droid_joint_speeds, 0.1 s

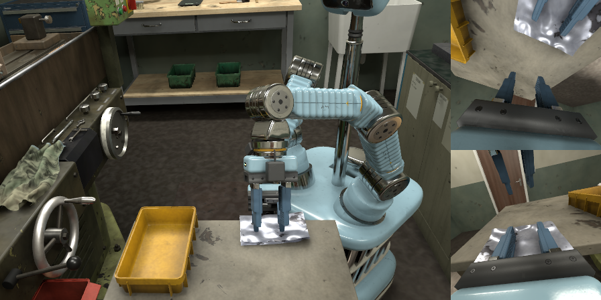R joints -76 46 -51 113 161 50 30, 558 188 796, 71 71 0, 71 -71 0, 46. L joints -18 30 2 51 -44 90 70, 619 249 883, 33 32 -89, -83 55 -10, 43. Torso joints 247. Camera 1044 634 1372, -55 -66 -50, -75 66 -5

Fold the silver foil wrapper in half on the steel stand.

[-0.03, -0.04, -0.01, 0.04, 0.00, 0.00, -0.02, 0.51, -0.16, -0.12, -0.11, 0.26, -0.08, -0.12, 0.83, 0.60, 0.000]
